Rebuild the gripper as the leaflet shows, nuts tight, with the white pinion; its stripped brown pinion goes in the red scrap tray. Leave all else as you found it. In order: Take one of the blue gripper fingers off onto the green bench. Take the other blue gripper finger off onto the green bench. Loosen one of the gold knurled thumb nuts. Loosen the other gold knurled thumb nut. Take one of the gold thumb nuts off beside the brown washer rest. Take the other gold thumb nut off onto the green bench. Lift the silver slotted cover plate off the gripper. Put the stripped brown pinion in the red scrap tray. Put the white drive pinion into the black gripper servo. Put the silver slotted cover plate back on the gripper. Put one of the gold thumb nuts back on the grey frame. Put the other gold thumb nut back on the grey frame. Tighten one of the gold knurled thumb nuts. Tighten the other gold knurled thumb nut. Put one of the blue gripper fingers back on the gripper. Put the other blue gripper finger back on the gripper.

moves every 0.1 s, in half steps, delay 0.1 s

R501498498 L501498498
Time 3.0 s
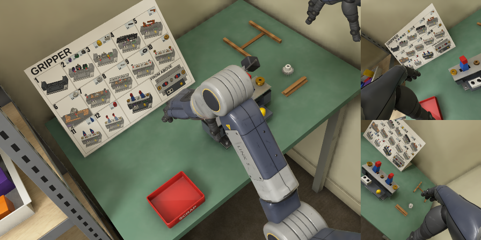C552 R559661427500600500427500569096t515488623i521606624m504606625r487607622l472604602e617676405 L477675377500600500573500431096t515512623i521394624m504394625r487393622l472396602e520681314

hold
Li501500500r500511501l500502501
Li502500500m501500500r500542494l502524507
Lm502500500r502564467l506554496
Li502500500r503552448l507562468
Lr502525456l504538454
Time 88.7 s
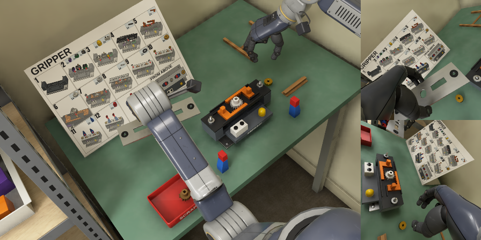C552 R524702451500600500401500513035t515522624i523572625m506572625r491541566l478539560e606676404 L452691397499600503539503408055t515490625i524419626m506419626r490457556l478459551e493689319

R504584501 L571514533502490501500
R501564496 L571514533502488501500
R500534494 L573514534501488498500
R499510496 L573514534501490498500
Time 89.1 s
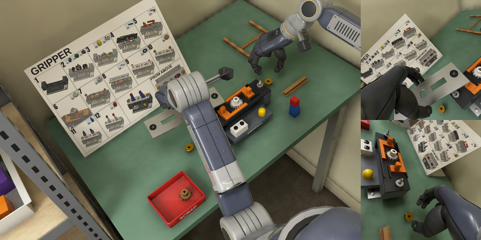C552 R526720453500600499401500514036t515522624i524572625m506573625r491541566l478539560e606681399 L468695405499600504547504412055t515490625i524419626m506419626r490457556l478459551e500691320

L574512532502490501500
L572512531502490501500
L569512532501490498500
L566512531501490498500
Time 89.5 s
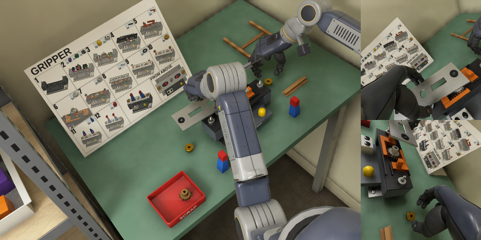C552 R526721453500600500401500514036t515522624i524572625m506573625r491541566l478539560e606682399 L485698412500600505554504416055t515490625i524419626m506419626r490457556l478459551e506691322

L555510524502492501500
L545506518502494501500
L530504512
L517506505500498500500
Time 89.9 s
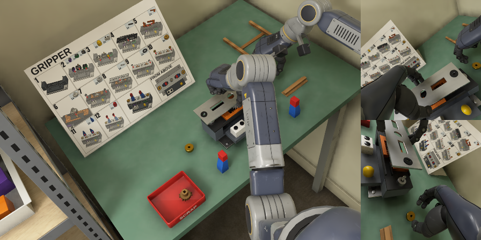C552 R526721453500600500401500514036t515522624i524572625m506573625r491541566l478539560e606682399 L497701419500600505559504419055t515490625i524419626m506419626r490457556l478459551e511690326

L510510503
L504512499
L503508497
L501502496
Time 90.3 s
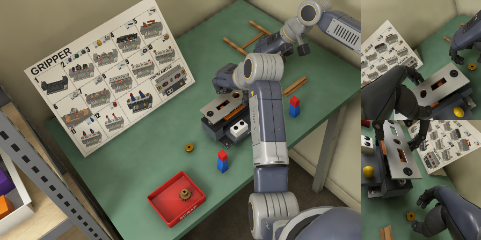C552 R526721453500600500401500514036t515522624i524572625m506573625r491541566l478539560e606682399 L500704420500600505560504420055t515490625i524419626m506419626r490457556l478459551e512690326

hold
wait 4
R499498497
hold
hold
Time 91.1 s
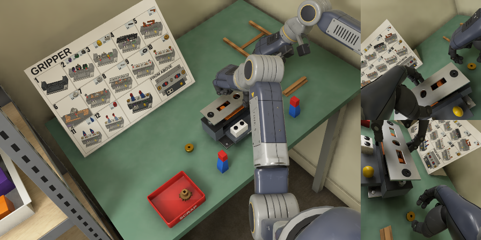C552 R526721453500600500401500514036t515522624i524572625m506573625r491541566l478539560e606682399 L500704420500600505560504420055t515490625i524419626m506419626r490457556l478459551e512690326

hold
L498498499497498501500t502487499i499506500
L497498501497496503500
L499502502497498503500
L500504500497500503500
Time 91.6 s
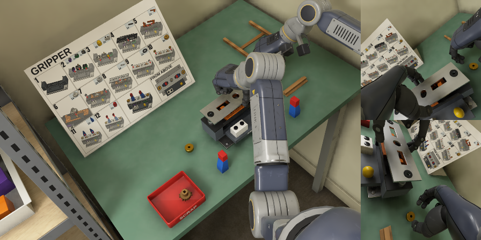C552 R526721453500600500401500514036t515522624i524572625m506573625r491541566l478539560e606682399 L500704420498600503561504421055t516490625i524419626m506419626r490457556l478459551e512689327

L501506498
R499496496 L501508496
L499506496
hold
